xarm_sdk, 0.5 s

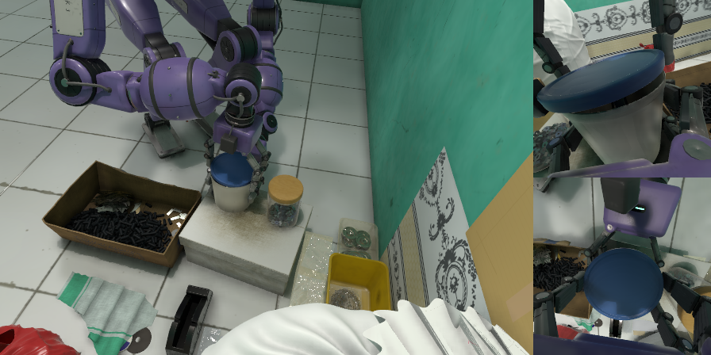R 489 -82 235, -6 -7 -100, 82 57 -9, 115. L 494 -95 171, 56 -80 -20, -82 -57 0, 104. Camera 1011 -388 839, -55 43 -72, 58 82 6
right.set_servo_cartesian([488.8, -81.6, 234.8, -174.6, 1.2, 125.1])
right.set_gripper_position(764)
left.set_servo_cartesian([493.7, -94.5, 171.0, -178.8, -78.2, -56.1])
left.set_gripper_position(690)

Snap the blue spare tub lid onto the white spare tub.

right.set_servo_cartesian([484.6, -85.7, 227.9, -174.7, 1.2, 125.1])
right.set_gripper_position(662)
left.set_servo_cartesian([493.7, -94.5, 171.0, -179.3, -78.2, -55.6])
left.set_gripper_position(652)
